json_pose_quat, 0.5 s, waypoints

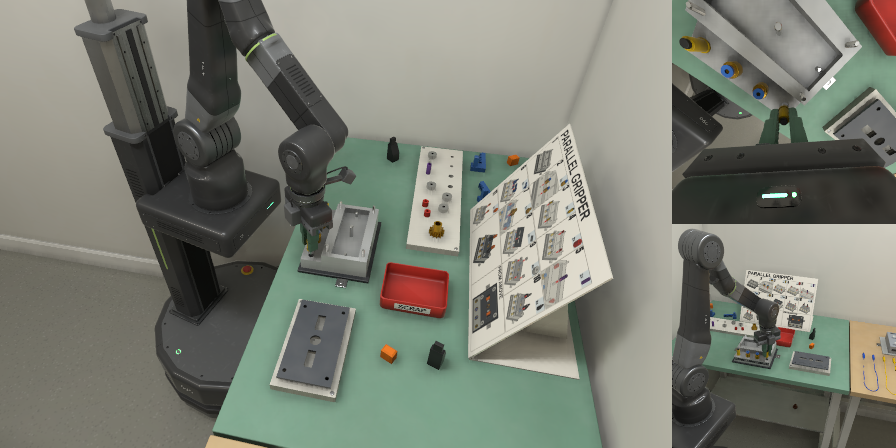R 409 -134 73, 0 0 -100, 85 -52 0, 13. Base. Camera 773 -735 774, -33 65 -68, 89 45 -1
{"arm": {"position": [0.409, -0.134, 0.073], "rotation": [0.001, -0.873, -0.488, 0.002], "gripper": 0.013}, "base": [0.000, 0.000, 0.000]}

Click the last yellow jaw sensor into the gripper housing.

{"arm": {"position": [0.409, -0.134, 0.062], "gripper": 0.000}}
